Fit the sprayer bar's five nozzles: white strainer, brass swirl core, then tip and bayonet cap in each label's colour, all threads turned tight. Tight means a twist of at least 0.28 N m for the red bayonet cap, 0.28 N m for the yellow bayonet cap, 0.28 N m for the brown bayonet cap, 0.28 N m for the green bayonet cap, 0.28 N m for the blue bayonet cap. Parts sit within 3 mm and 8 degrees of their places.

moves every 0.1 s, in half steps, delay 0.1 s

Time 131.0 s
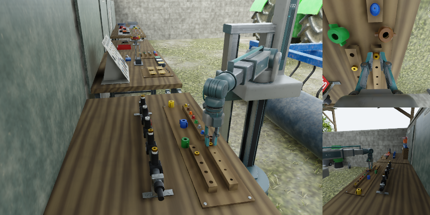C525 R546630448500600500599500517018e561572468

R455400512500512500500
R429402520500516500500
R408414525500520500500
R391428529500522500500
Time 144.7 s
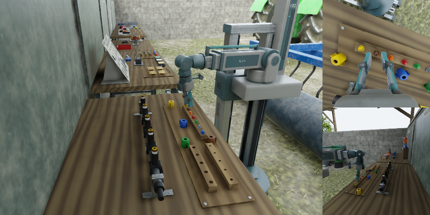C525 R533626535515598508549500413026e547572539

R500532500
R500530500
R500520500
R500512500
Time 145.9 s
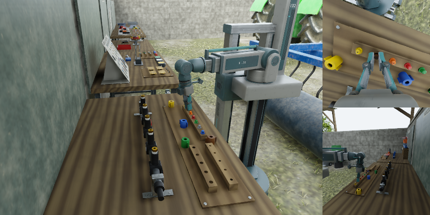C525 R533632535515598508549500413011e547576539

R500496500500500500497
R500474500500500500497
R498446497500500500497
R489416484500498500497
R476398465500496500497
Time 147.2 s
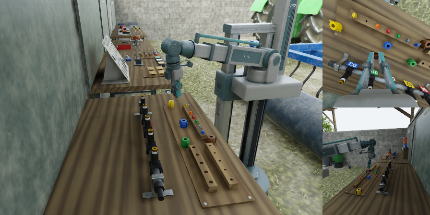C525 R512602507514598510557500418011e523550511

R416478386500488500500
R415484384500490500500
R415490384497490499500
R415496384497492499500
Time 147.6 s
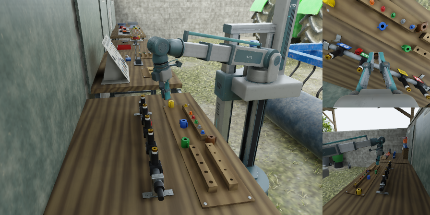C525 R498598488514598512562501422011e509547492

R419502390498492501500
R427510402500494500500
R445520428
R465528453
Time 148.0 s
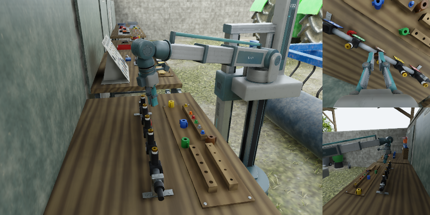C525 R485599470513598512566500424011e496547476

R484524477498498501500
hold
hold
hold
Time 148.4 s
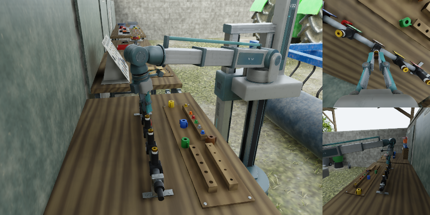C525 R481602466513598512566500425011e494550474

hold
R498504501498500501500
R498506501498500504500
R498510501
R500512500
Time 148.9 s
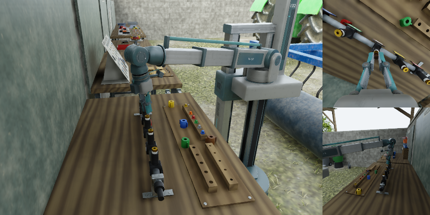C525 R481603466512599511566500425011e495550474

R500512500
R500512500
R500510500
R500508500
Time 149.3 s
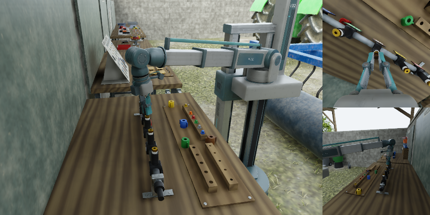C525 R481605466511599510566500425011e495552474

hold
hold
hold
R500502500500500500513
hold
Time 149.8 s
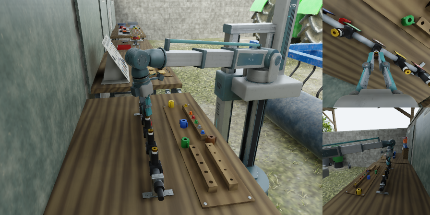C525 R481606466511599510566500425011e495553474

hold
R500500500
R500496500
R504480502
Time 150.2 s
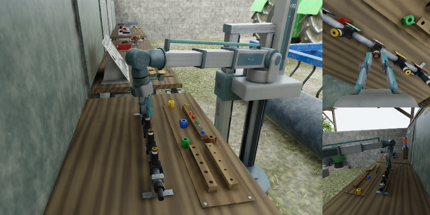C525 R481606466511599510566500425024e495553474

R511464505
R533460519498500501500
R556468532497502502503
R585482548497502502500
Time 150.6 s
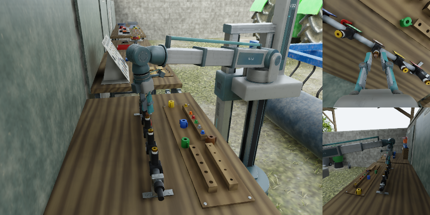C525 R484601467511599510566500425024e499548477

R603492558496502505500
R614502562496502505500
R615510564495502506500
R615520564495502506500
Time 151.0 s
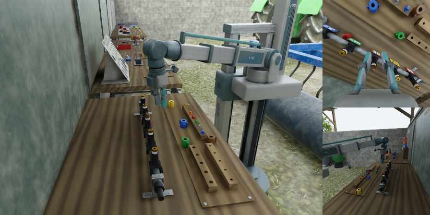C525 R501599477508599508565500424027e518548488

R612528563495502506500
R614538562495502506500
R610546560495502506500
R603558558495502506500
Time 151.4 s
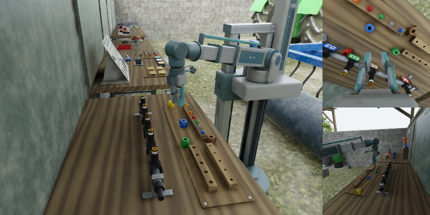C525 R519604487504600504564500424027e539553501

R595568553495502506500
R580580545
R561586536495500503500
R536580521497500502500
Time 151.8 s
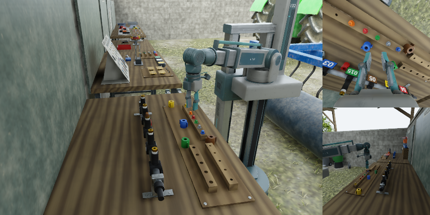C525 R535616496501600501564500423027e555564511

R520566511
R507542503
R503520501
hold
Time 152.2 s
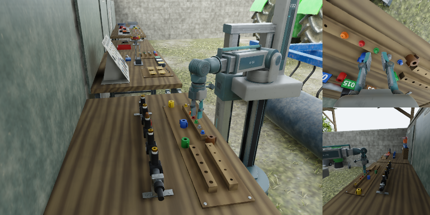C525 R538626498500600500564500423027e558571513

hold
hold
R500518500
R500536500
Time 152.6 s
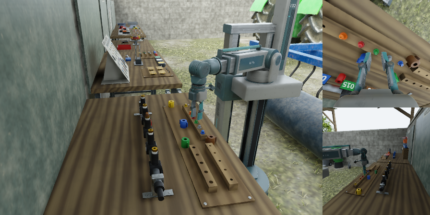C525 R539627498500600500564500423027e558571513

R500538500
R500524500
hold
hold
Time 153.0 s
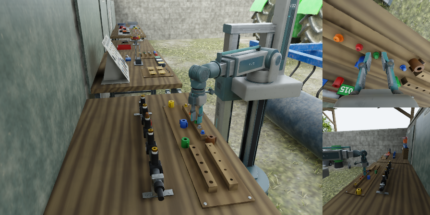C525 R539632498500600500564500423027e558575513

R500500500500500500481
hold
hold
hold
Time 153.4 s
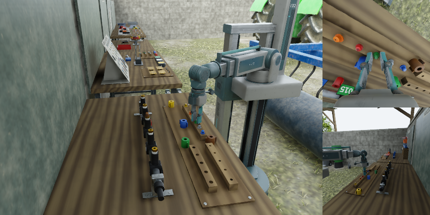C525 R539632498500600500564500423012e558575513

hold
hold
R500496500
R500478500
R497452499
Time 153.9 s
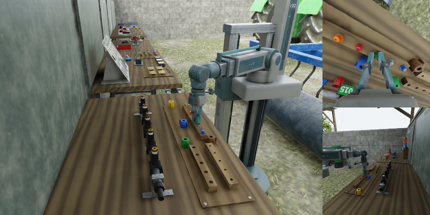C525 R539631498500600500564500423011e558575513

R488424501500504500500
R474404498500506500500
R450398498500508500500
R427402497500508500500
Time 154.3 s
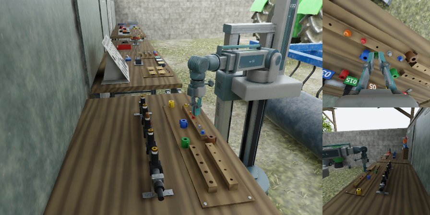C525 R535617497500600500562500421011e555563512

R406414497500510500500
R393426496500512500500
R383442496500512500500
R377452495500514500500
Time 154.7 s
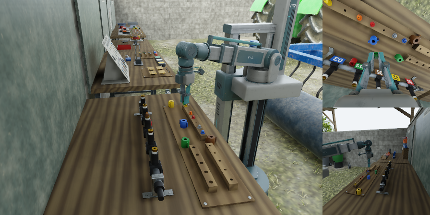C525 R519604497500600500557499418011e539552511

R373464496501512502500
R370470495501512502500
R370480495501512502500
R371488497500512500500
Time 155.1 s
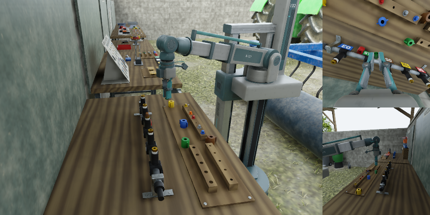C525 R498598496500600500551500414011e519547508

R381500497500510500500
R396510497
R426522498501504502500
R454528497
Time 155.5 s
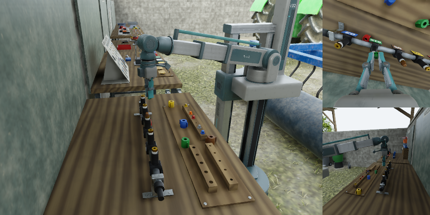C525 R479599496501600500547500412011e501547507

R479524498
R493512500498502501500
hold
hold
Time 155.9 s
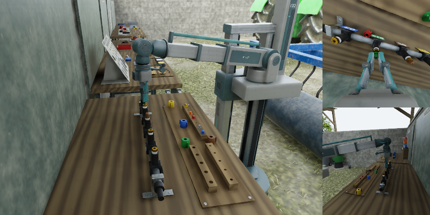C525 R477602496500600500546500411011e499549507

R500500500500500500500
hold
R500502500
R500506500498500504500
R500510500496500505500
R500512500
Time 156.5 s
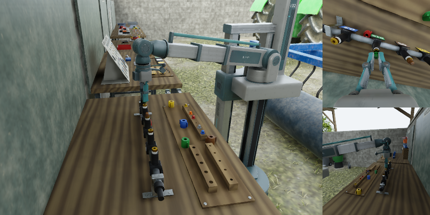C525 R477603496498600499546500411011e500550507

R500512500
R500512500
R500512500
R500510500
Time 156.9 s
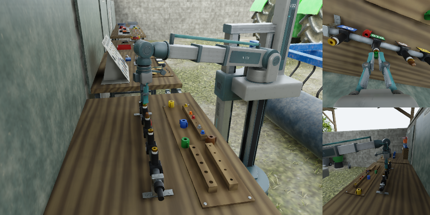C525 R477605496498600498546500411011e500552508

hold
hold
R500502500
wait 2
R500502500501500502513
hold
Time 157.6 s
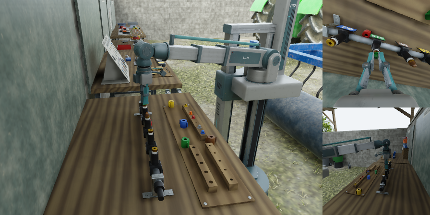C525 R477606496498600498546500411011e500552508

hold
hold
hold
hold
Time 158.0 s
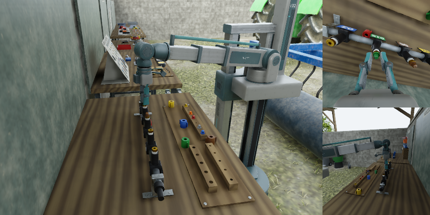C525 R477606496497600499546500411025e501553507

R503490501
R508472502
R529460507
R561462514499498498500
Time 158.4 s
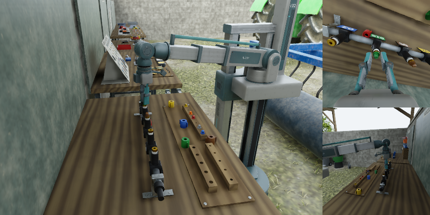C525 R477603496497600499546500411025e502550508

R594476523
R620490529501498497500
R634506531
R638516534502498499500
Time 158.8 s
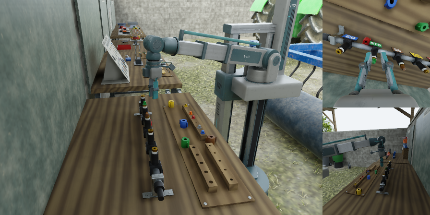C525 R493600499498600499547500412025e518548512

R638526534502498499500
R636536535501498497500
R632550533501498497500
R624564531501498497500
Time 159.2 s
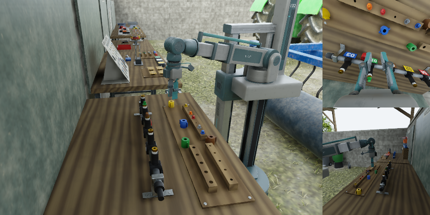C525 R515604505498600499548500412025e540553518

R609578527
R590590521501498497500
R564590514
R536580509502498499500
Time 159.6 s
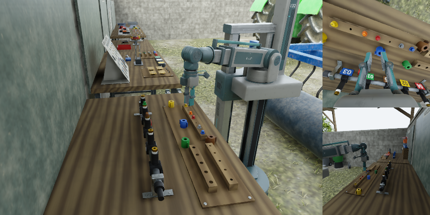C525 R533617509499600499549500413025e556565523

R518558505
R507532503
hold
R500504500
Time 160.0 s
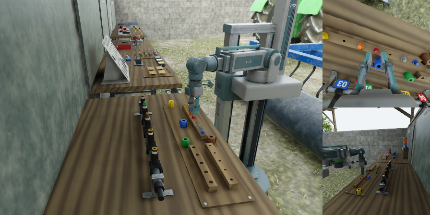C525 R537626510500600500549500413025e558571524

hold
hold
R500518500
R500536500
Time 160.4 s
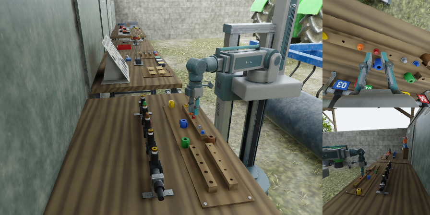C525 R537627510500600500549500413025e558571523

R500538500
hold
R500508500
hold
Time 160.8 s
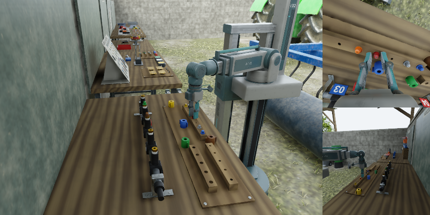C525 R537632510500600500549500413025e558575523

R500502500499500498484
hold
hold
R500500500500500500500
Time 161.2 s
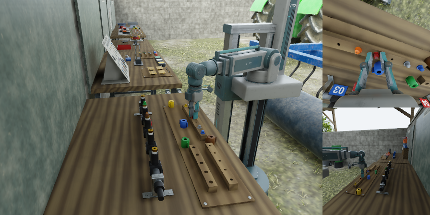C525 R537632510500600500549500413012e557575524

hold
hold
R500496500500500500497
R499474498
R497446495
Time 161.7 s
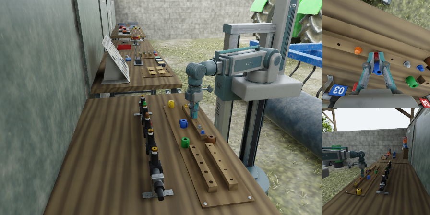C525 R537632510500600500549500413011e557575524

R490416478500498500500
R481402455
R468404425500496500500
R456414401500494500500
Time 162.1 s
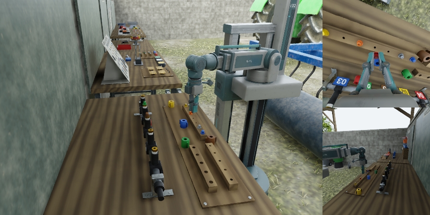C525 R535619506500600500550500413011e554563518

R449430384500492500500
R445442375500492500500
R443454372500492500500
R443460372500492500500
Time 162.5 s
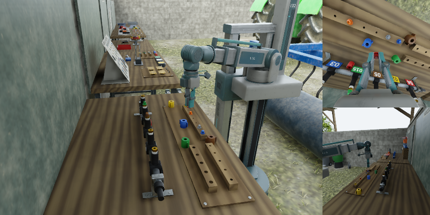C525 R526607487500600500553500415011e544554500

R443466369500492500500
R443472369500492500500
R442476367500492500500
R442480367498492501500
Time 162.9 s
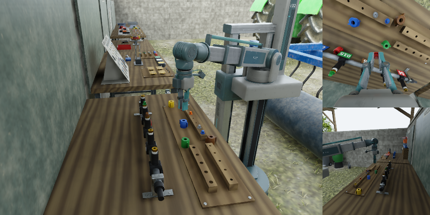C525 R517601466500600501557501418011e534549479

R442484367497490499500
R441486366497490499500
R441490366500492500500
R441492366500492500500
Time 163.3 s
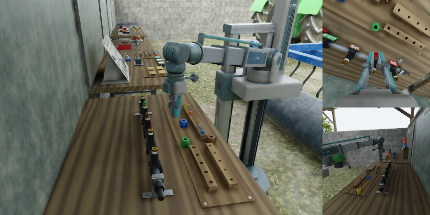C525 R507599444500600500562500421011e523546458

R441496366
R442500367498494501500
R445506375498494501500
R451512388
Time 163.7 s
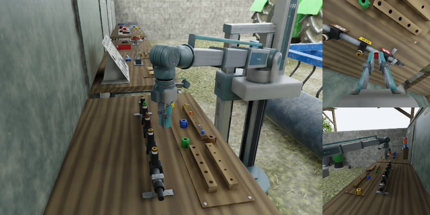C525 R497598421500600500564500423011e513545437

R462520414500496500500
R474526445
R488522472
hold
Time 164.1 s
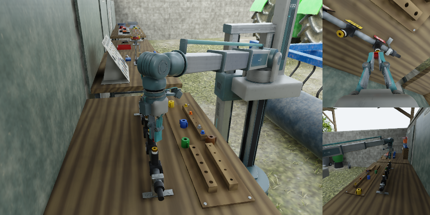C525 R491601408500600501566500425011e507548425

hold
hold
R500502500
R500504500497500502500
R500508500495500503500
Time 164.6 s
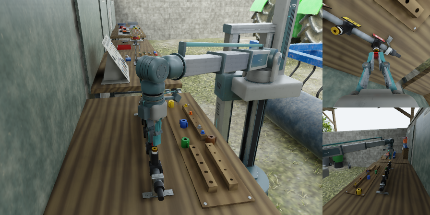C525 R491602407500600500566500425011e507549425

R500510500496500505500
R500512500
R500512500
R500514500
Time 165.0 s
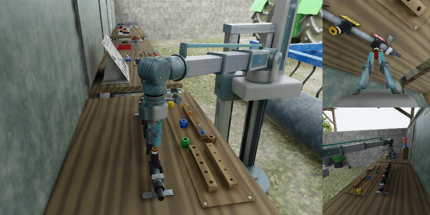C525 R491604407498600498566500425011e508550426

R500512500
R500510500
hold
hold
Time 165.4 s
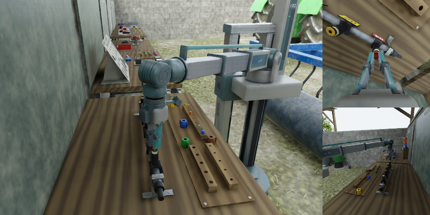C525 R491606407498600498566500425011e508552426

hold
R500500500500500500513
hold
hold
hold
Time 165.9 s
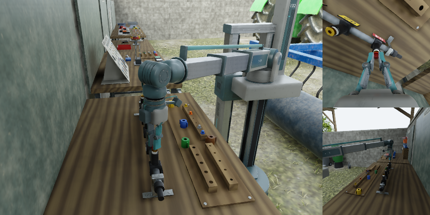C525 R491606407498600498566500425020e508552426

hold
R502486503
R507468510
R523460530
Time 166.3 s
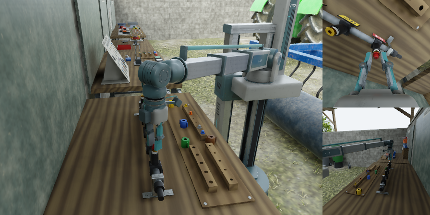C525 R491605407498600498566500425024e509550427

R543466555499500498503
R563478580
R576488599
R584498607500502500500
